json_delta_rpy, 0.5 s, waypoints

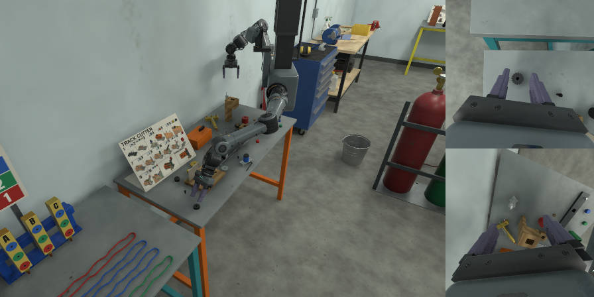R 340 -218 303, 0 0 -100, -100 0 0, 94. L 483 837 71, 38 45 -81, 76 -66 -1, 43. Base. Camera 286 1860 1079, 5 -82 -57, -100 -5 -1

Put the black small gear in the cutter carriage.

{"right": {"position": {"x": -0.1, "y": -0.2, "z": -0.3}}, "left": {"position": {"x": 0.9, "y": 2.4, "z": -49.7}, "rotation": {"roll": -0.2, "pitch": -0.1, "yaw": 0.8}}, "base": {"forward": 0.0, "left": -0.1, "turn_left": 0.0}}
